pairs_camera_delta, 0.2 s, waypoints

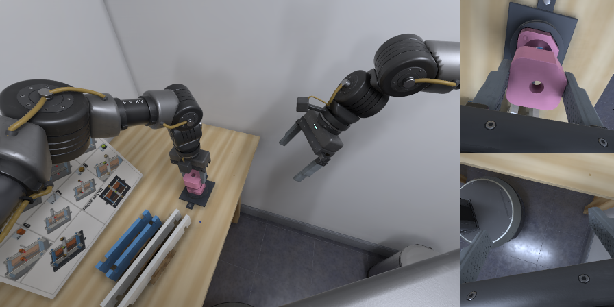R 159 12 560, -50 62 61, -14 -75 65, 110. L -118 76 711, 0 66 75, 95 24 -21, 56. Base. Head -14 49. Camera 684, 0 -66 -75

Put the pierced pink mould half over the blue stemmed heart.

R: position x=-1 y=+1 z=+0 rotation rx=-0.3 ry=+0.6 rz=+0.4 | L: position x=+6 y=+6 z=+16 rotation rx=+0.3 ry=+0.0 rz=+0.0 grip=-10 | base forward=+0 left=+0 turn_left=+0.0 | head pan=+0.1 tilt=+0.0
